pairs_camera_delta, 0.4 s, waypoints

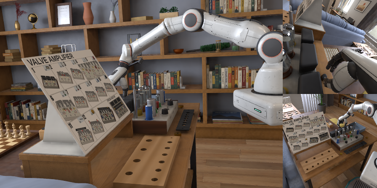R -115 53 1454, 17 98 14, -81 22 -55, 34, tips 21 39 177, 34 94 178, 9 94 178, -14 57 94, -31 55 85. Base. Camera 1178, -6 -98 -20

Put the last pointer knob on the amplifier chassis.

position x=+3 y=+40 z=+8 rotation rx=+0.0 ry=+0.1 rz=-0.1 thumb thumb_x=+0 thumb_y=+1 thumb_z=+0 index index_x=+0 index_y=+0 index_z=+0 ring ring_x=+0 ring_y=+1 ring_z=-1 little little_x=+0 little_y=+0 little_z=+0 | base forward=+0 left=+0 turn_left=+0.0
